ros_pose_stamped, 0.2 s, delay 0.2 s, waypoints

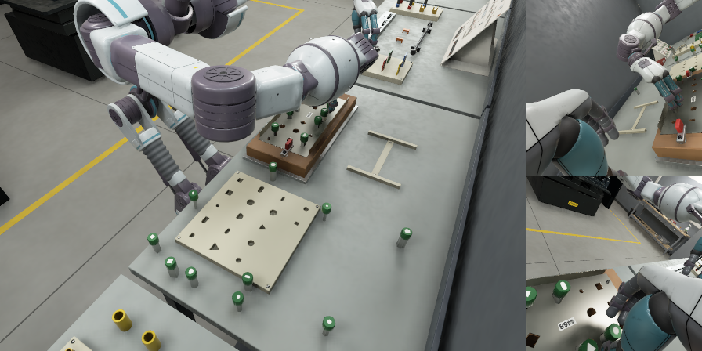R 544 216 939, 0 4 -100, -64 77 3, 35, tips 21 30 153, 34 86 154, 9 86 154. L 523 484 1028, 29 -29 -91, -64 65 -41, 50, tips 21 -23 154, 30 -93 154, 6 -93 154. Base. Camera 925 -699 1567, -41 57 -71, 82 58 0
right_pose: {position: {x: 0.5438, y: 0.2157, z: 0.9393}, orientation: {x: -0.342, y: 0.940, z: 0.020, w: 0.009}}
right_gripper: {position: 0.0354}
right_thumb: {thumb_x: 0.0211, thumb_y: 0.0301, thumb_z: 0.1533}
right_index: {index_x: 0.0340, index_y: 0.0858, index_z: 0.1545}
right_middle: {middle_x: 0.0089, middle_y: 0.0860, middle_z: 0.1543}
left_pose: {position: {x: 0.5229, y: 0.4844, z: 1.0283}, orientation: {x: -0.371, y: 0.905, z: -0.193, w: 0.082}}
left_gripper: {position: 0.0497}
left_thumb: {thumb_x: 0.0206, thumb_y: -0.0232, thumb_z: 0.1535}
left_index: {index_x: 0.0301, index_y: -0.0932, index_z: 0.1544}
left_middle: {middle_x: 0.0061, middle_y: -0.0934, middle_z: 0.1542}
base: {forward: 0.0000, left: 0.0000, turn_left: 0.000}

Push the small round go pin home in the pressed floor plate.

right_pose: {position: {x: 0.6005, y: 0.1095, z: 0.9725}, orientation: {x: -0.202, y: 0.979, z: 0.015, w: 0.008}}
right_gripper: {position: 0.0352}
right_thumb: {thumb_x: 0.0217, thumb_y: 0.0294, thumb_z: 0.1533}
right_index: {index_x: 0.0339, index_y: 0.0859, index_z: 0.1544}
right_middle: {middle_x: 0.0089, middle_y: 0.0866, middle_z: 0.1543}
left_pose: {position: {x: 0.5226, y: 0.4843, z: 1.0286}, orientation: {x: -0.369, y: 0.906, z: -0.192, w: 0.079}}
left_gripper: {position: 0.0494}
left_thumb: {thumb_x: 0.0208, thumb_y: -0.0231, thumb_z: 0.1535}
base: {forward: 0.0000, left: -0.0004, turn_left: 0.000}
